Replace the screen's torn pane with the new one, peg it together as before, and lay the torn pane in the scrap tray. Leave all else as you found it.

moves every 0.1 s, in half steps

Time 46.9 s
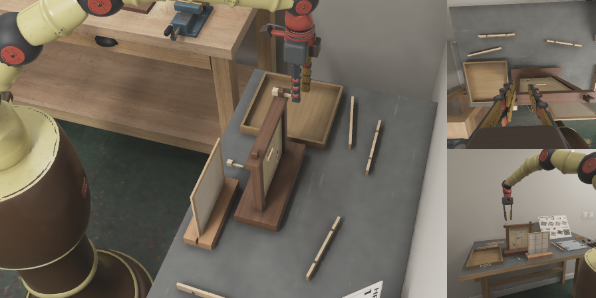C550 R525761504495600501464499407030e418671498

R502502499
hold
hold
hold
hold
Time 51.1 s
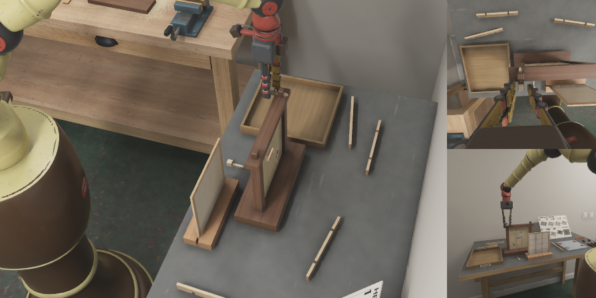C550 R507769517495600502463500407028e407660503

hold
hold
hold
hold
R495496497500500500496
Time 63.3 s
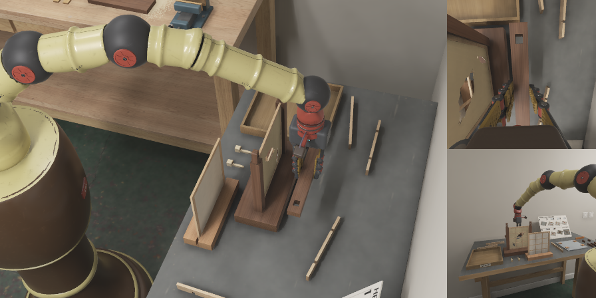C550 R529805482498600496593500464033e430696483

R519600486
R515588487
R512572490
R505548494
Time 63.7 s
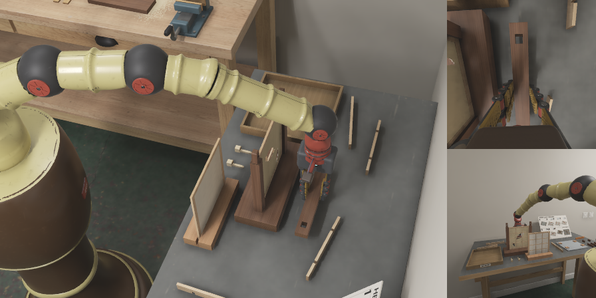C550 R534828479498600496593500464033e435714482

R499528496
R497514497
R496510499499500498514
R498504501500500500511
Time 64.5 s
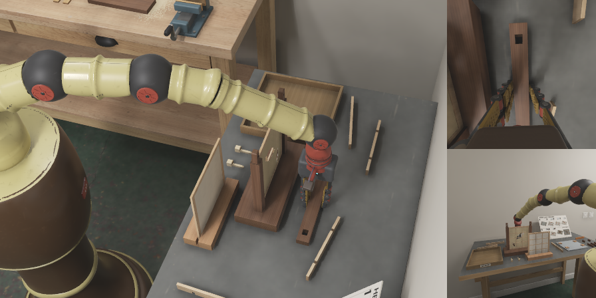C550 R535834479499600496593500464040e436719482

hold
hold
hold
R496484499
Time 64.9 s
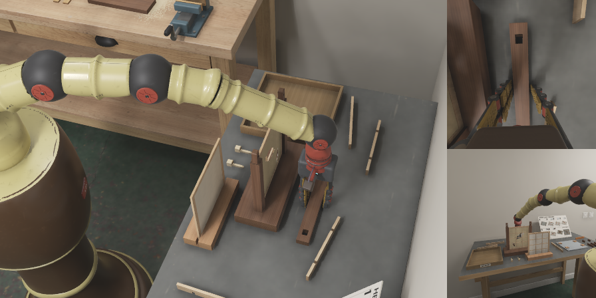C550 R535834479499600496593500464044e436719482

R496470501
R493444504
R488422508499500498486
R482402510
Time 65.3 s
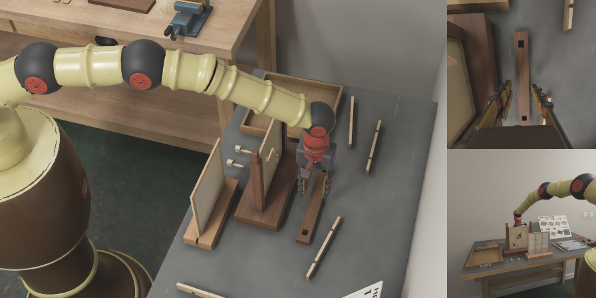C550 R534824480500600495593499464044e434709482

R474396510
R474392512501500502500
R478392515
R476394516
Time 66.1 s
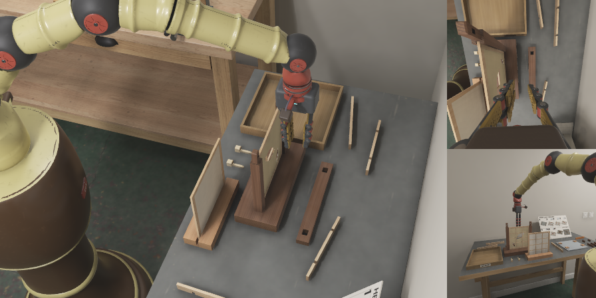C550 R522777488500600495593498464030e419673486

R442422529
R438444530
R443464531
R455480523
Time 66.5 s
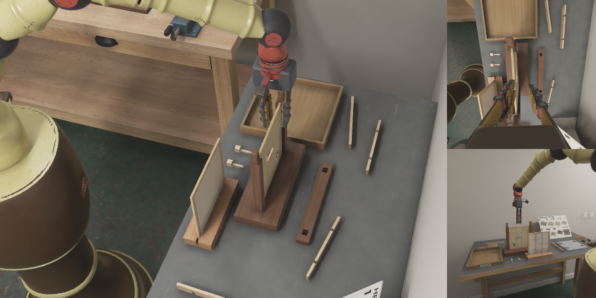C550 R509766495500600495593498464030e407660490

R470486512
R482490502
R489494497
R493496498
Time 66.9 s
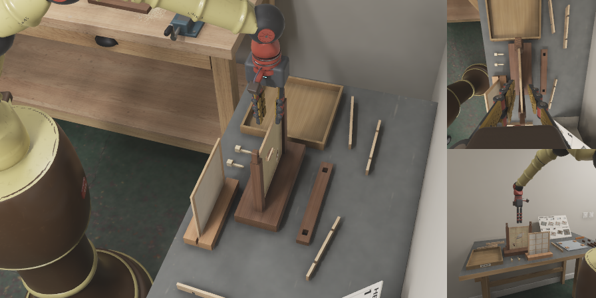C550 R506765496499600495593499464030e404657490

R494496500
hold
hold
hold
hold
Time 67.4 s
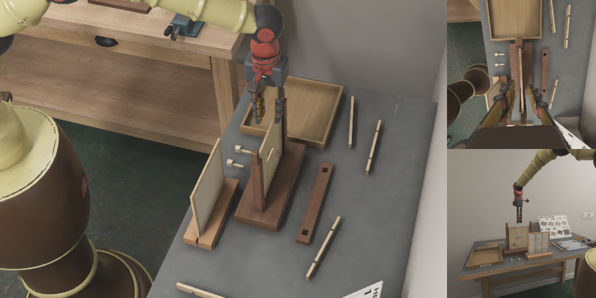C550 R506765496499600496593499464030e404656490

R497508497500500500488
R497520497
R496538495
R496550495
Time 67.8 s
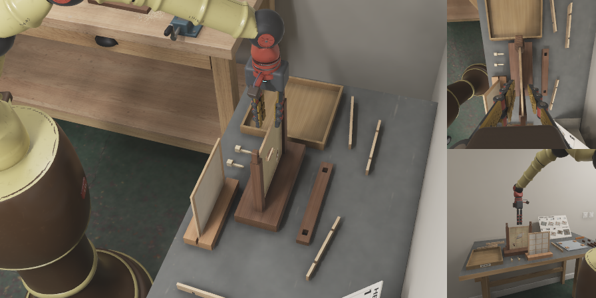C550 R506769496499600495593499464030e405658490

R497544497
R497528497
R497514497
R495510497502500499482
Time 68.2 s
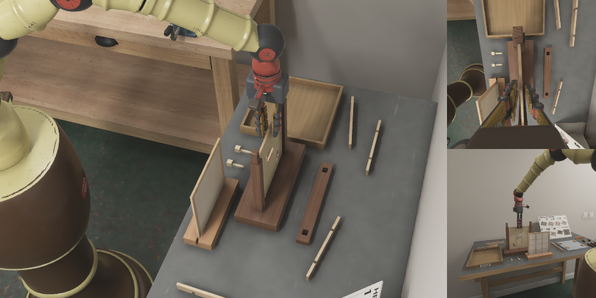C550 R506778495499600495593499464018e408661490

R497504499
hold
hold
hold
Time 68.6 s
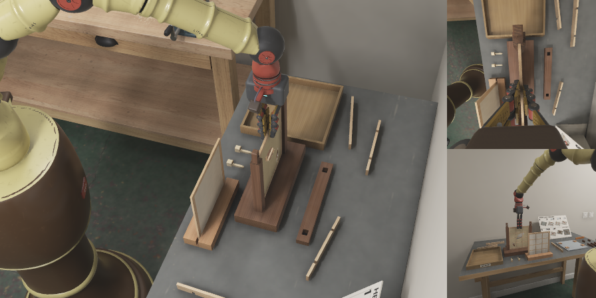C550 R506779495499600496593500464005e408662490

R497486499
R499470496
R499444496
R499422496
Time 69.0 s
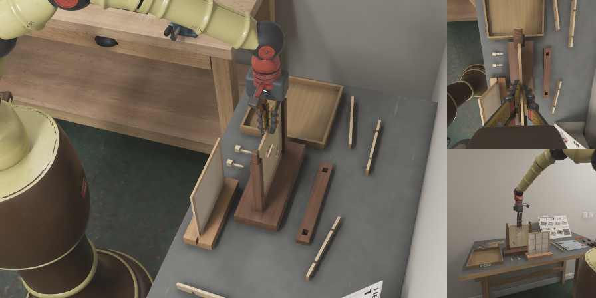C550 R506774495499600496593500464005e406659490

R497404497
R495394497
R494390502
R493390504
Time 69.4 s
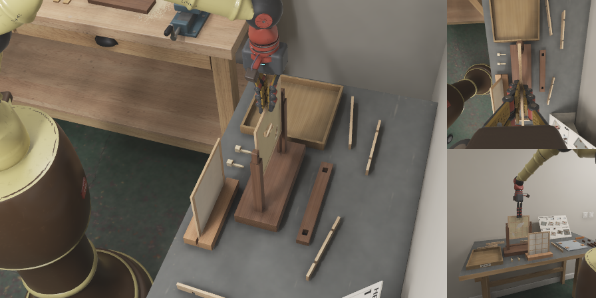C550 R505752495500600496593499464005e400652490

R492388502
R494388500
R497392497
R499402496
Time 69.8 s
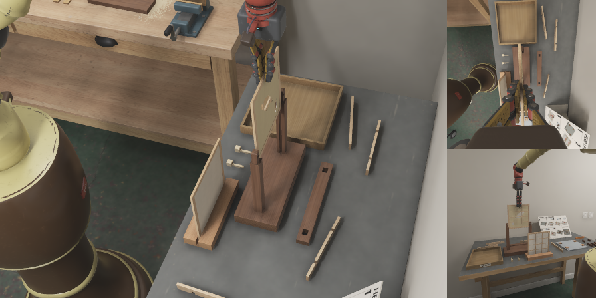C550 R505731496500600496593499464005e396647490

R501424497
R504448499500500500500
R511470507498500494500
R519484519496500489500
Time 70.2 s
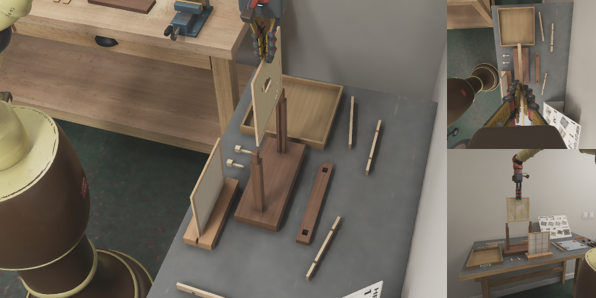C550 R506716496501600496593498464005e396646491

R530498537491500480500
R541512550489500472500
R544524566488500468500
R544536574489500466500
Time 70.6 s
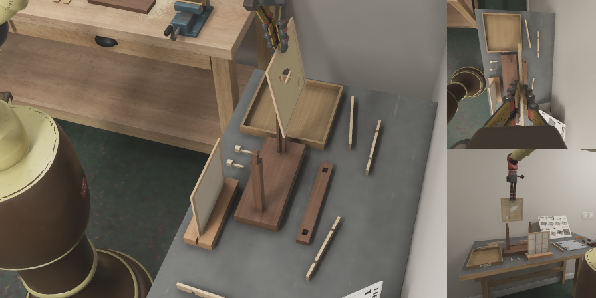C550 R515719507518598488591479465005e393645497

R539548578489500464500
R529560579489500466500
R522564577490500469500
R517566574491498471500
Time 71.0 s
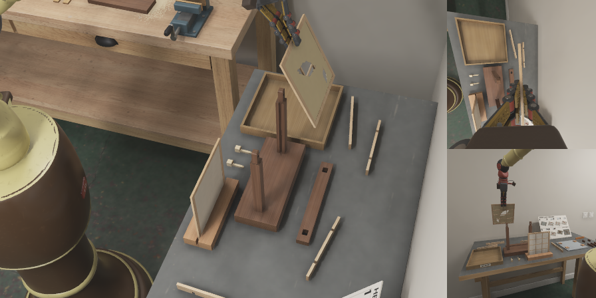C550 R522731525541589480583455467005e391646506

R510572570492498473500
R502578566492500475500
R498580566493500477500
R495584564493498479500
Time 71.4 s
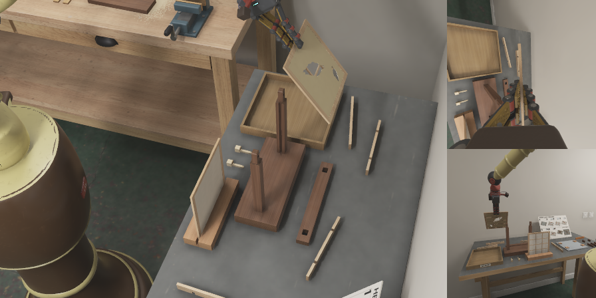C550 R524747540556579474573438471005e392652515

R493586563495498483500
R490586560495500485500
R486584557495500485500
R480586557496498487500
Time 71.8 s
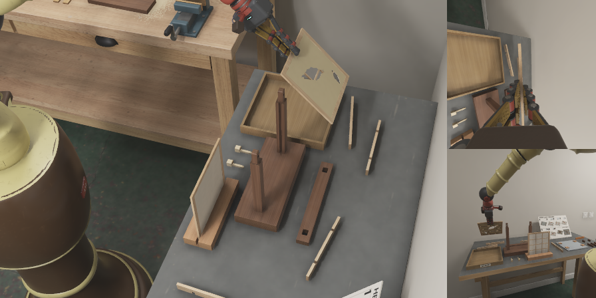C550 R523763553564571471566430474005e395663525

R473588555497498490500
R470586551500500494500
R471578541501500496500
R476566531
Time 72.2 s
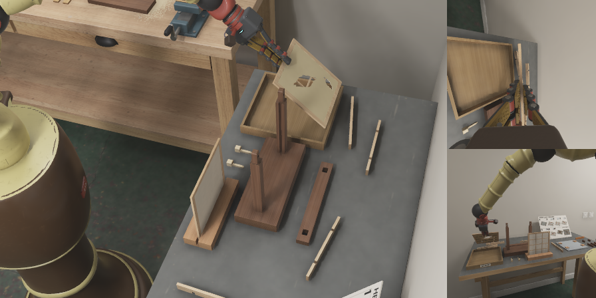C550 R517785566568566470562425475005e396675534

R483546518
R489528512
R494512506
R494506502
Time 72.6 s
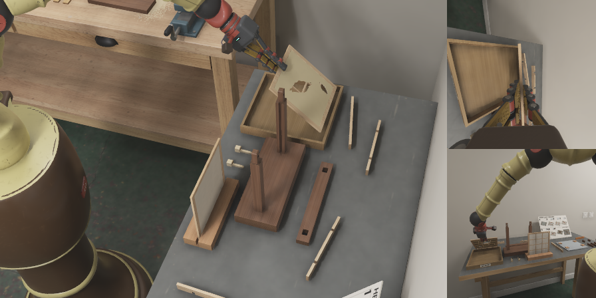C550 R515793569569566470562425475005e397680537

R494504500
hold
hold
hold
R497504497
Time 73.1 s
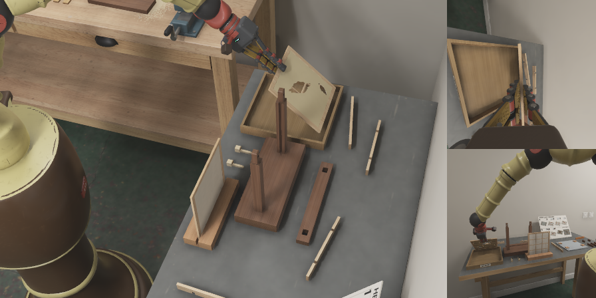C550 R515794570568566470562425475005e397681538

R499514496
R501522496
R504524492
R502522493
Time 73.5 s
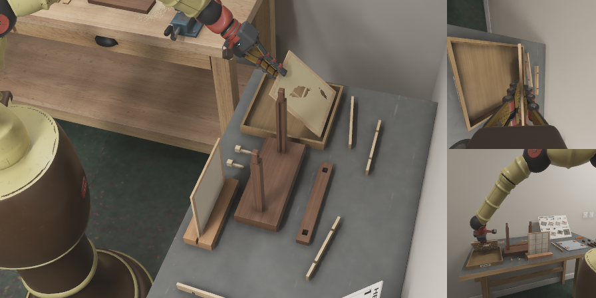C550 R516799569568567470562425475005e399684538

R499520496500500500524
R493518498
R488522502
R478536503
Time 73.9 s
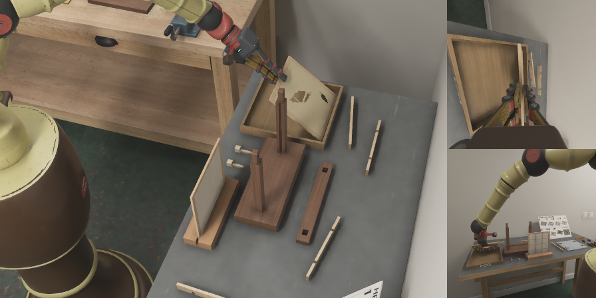C550 R515804569568567470562425475009e400688539

R474546504e508534518
R473554507e510540520
R473556508e509544522
R477556505
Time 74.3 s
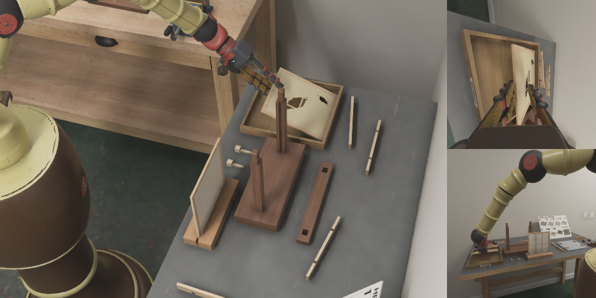C550 R510816571568567470562425475030e400695543

R482548504
R487538500
R491524499
R496510499
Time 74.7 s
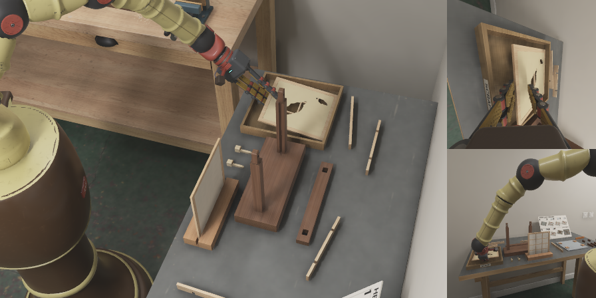C550 R507826572568566470562425475030e401701545

hold
hold
hold
R489488499
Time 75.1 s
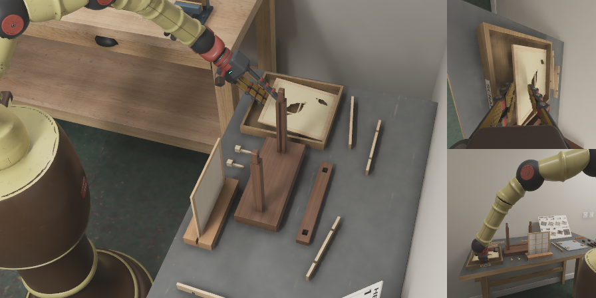C550 R507826572568567470562425475030e401701545

R482480502
R475472506
R470470505
R472466490501500504500
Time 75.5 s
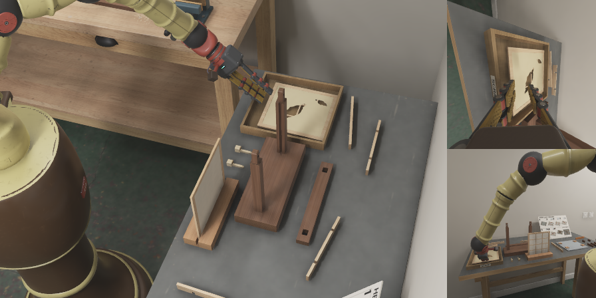C550 R502822574568566470562425475030e398696545

R476462470502500508500
R476452449504500511500
R471446434505500515500
R468440424505502517500
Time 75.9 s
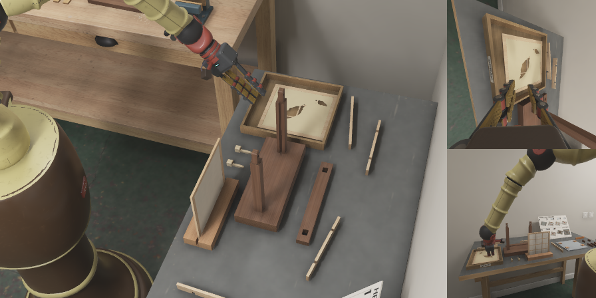C550 R496811562562573473568432473030e394683537

R466440418506502519500
R467440414506500519500
R465440410506500519500
R464438411506502519500
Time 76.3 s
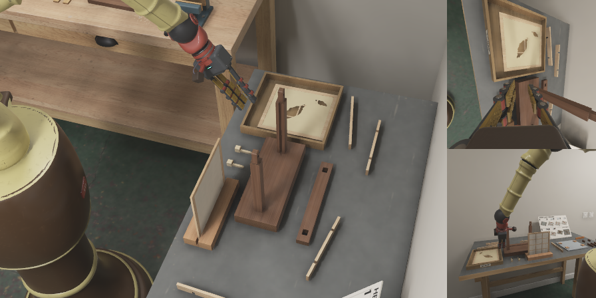C550 R489799544552582477577443470030e389665523

R464438413506502519500
R466442412506502519500
R466446412506502519500
R465448410506502519500
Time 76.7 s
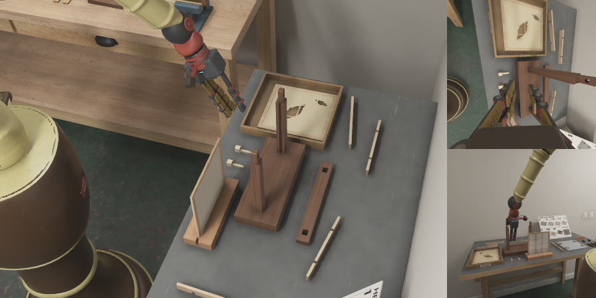C550 R482788528542589480583454468030e384649510

R463452409506500519500
R460454408505500517500
R460458408505502517500
R464466406504502520500
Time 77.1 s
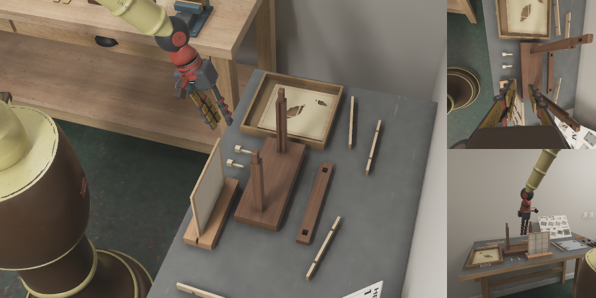C550 R474778506529595485588468465030e378639499

R469476403505500523500
R473482400508500527500
R475482401510500526500
R479486412508500525500
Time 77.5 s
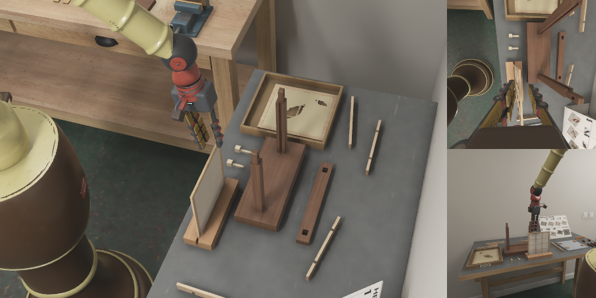C550 R468775485511599492592487464030e378637488

R481490426507500523500
R486490448505500515500
R489492466503500510500
R491494480500500506500
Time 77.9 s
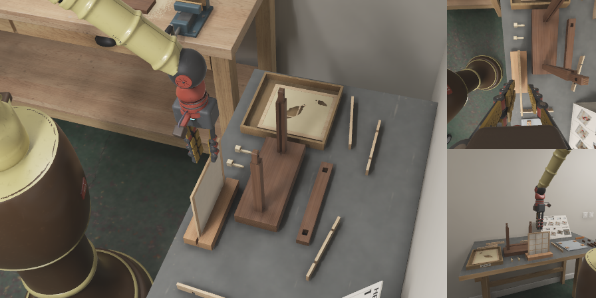C550 R466774475501600496593498464030e380638482

R496496487499500504500
R500498494
hold
R499498498
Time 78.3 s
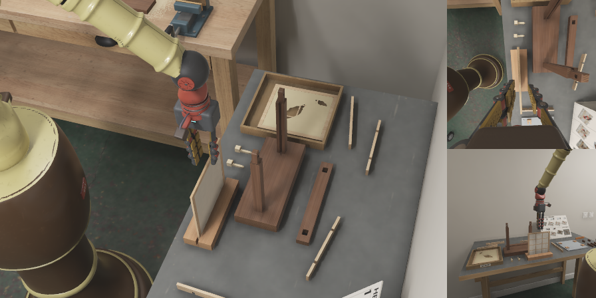C550 R466774474499600496593499464030e381639481

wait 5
R498498501
hold
hold
hold
R496506499500500500488
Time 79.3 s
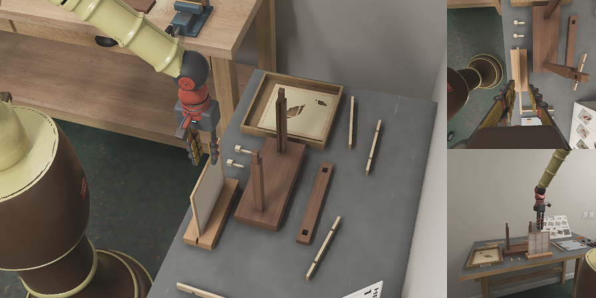C550 R466774474499600495593499464030e382639481

R494518500
R494532502
R496538501
R496534501
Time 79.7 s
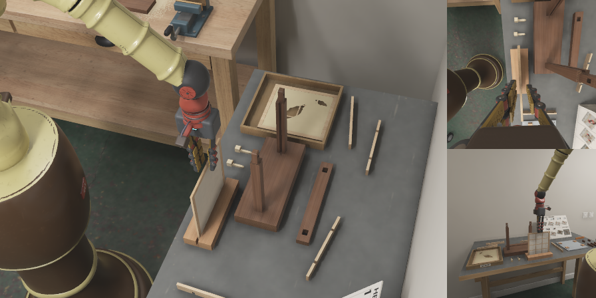C550 R465781474499600495593499464023e385641481

R496522501500502500500
R496510501
R496504501500500500482
R498502501
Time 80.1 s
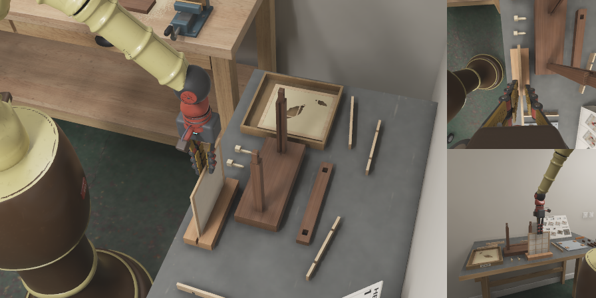C550 R465785474498600495593500463012e387643481

hold
hold
R497498499
hold
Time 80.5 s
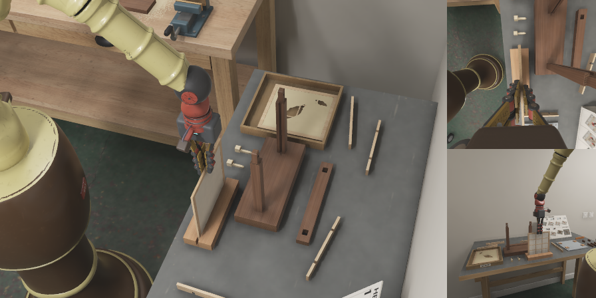C550 R465785474498600495593500463005e387643481

hold
R497484499
R497470499
R503452501
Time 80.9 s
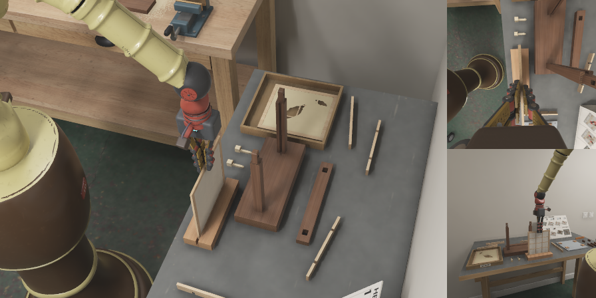C550 R465783474498600496593500464005e386642481

R511440507
R522422516
R529410525
R538402528
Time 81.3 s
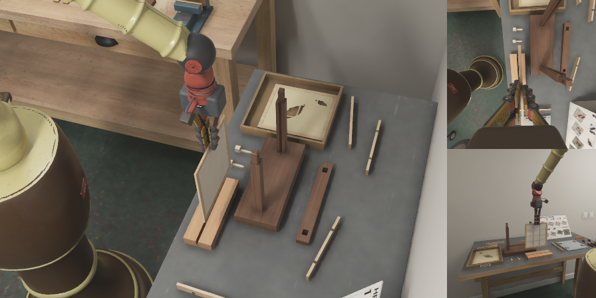C550 R471764478499600495593499463005e381638483

R543400529
R543400529
R539402530
R539402532
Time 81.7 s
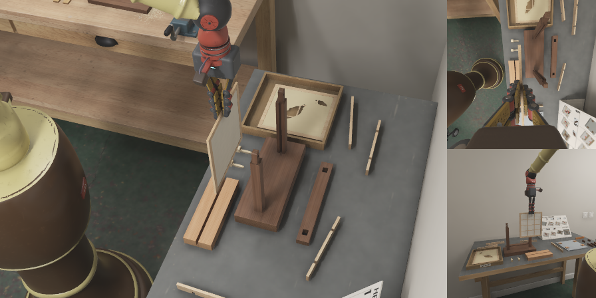C550 R480743485499600495593500463005e379636486

R541404531
R541406531
R544408526
R546414525
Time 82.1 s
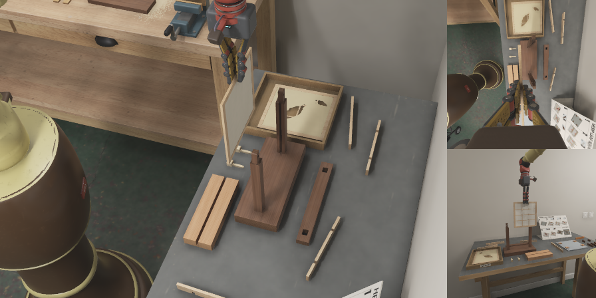C550 R490723492498600495593500463005e382636489

R549424522
R550446518
R547470510
R539494504
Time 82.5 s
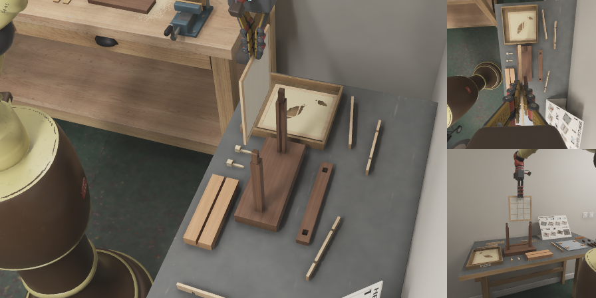C550 R501713496498600495593500463005e391642490

R530506501
R518506498
R510502497
R503500497
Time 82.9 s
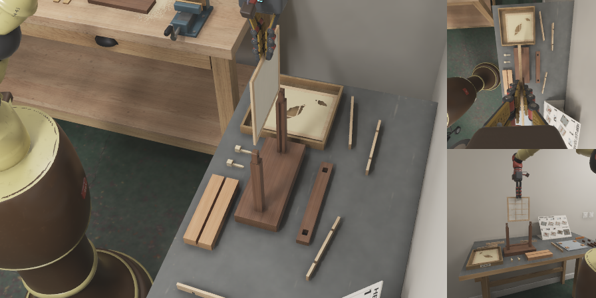C550 R505715496498600495593500463005e396645490

hold
hold
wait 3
R496496495
hold
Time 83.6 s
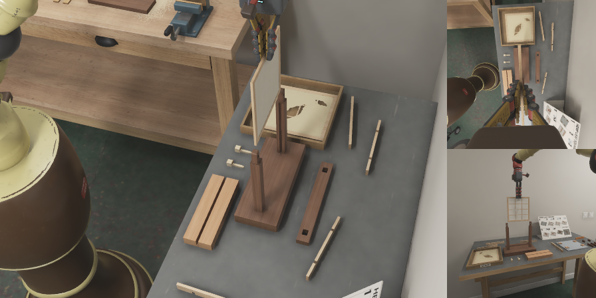C550 R506715496499600495593500463005e397646490

hold
R497498497
hold
R500500500
R504504505497500499500
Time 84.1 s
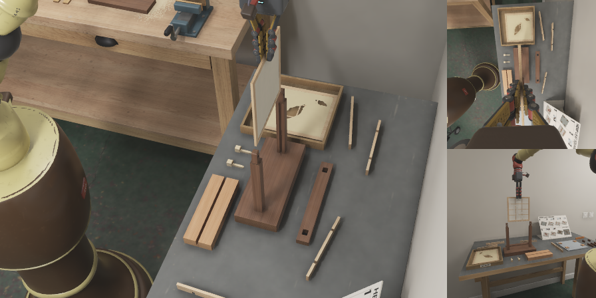C550 R506715496499600495593500463005e397646490

R504512505496498499500
R501524502496498501500
R497530499498500501500
R497528497
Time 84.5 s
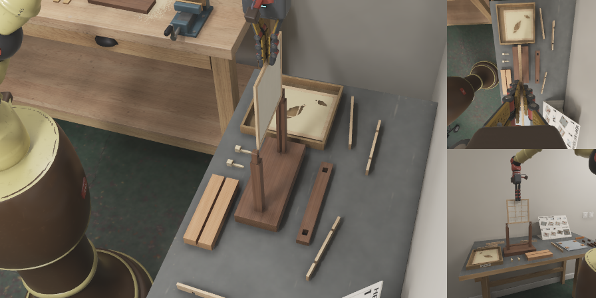C550 R507719497498600493593499464005e398647491

R497518497
R497508497
R497504497
hold
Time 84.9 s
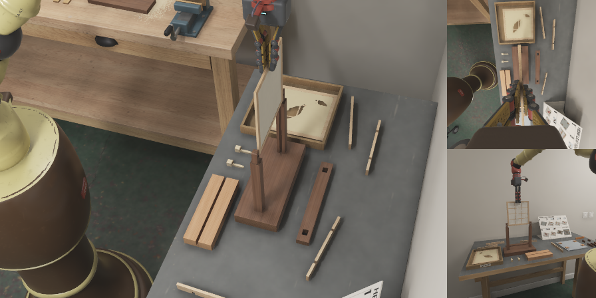C550 R507724497498600493593499464005e398647491

hold
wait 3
R496498499
R494500500
R494502500
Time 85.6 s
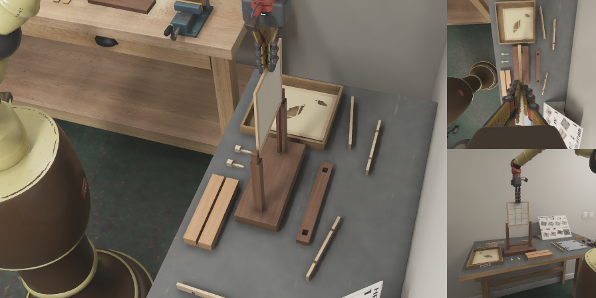C550 R507725497498600493593499464005e398647492

R494504502
R496506501
R496506501
R498506501
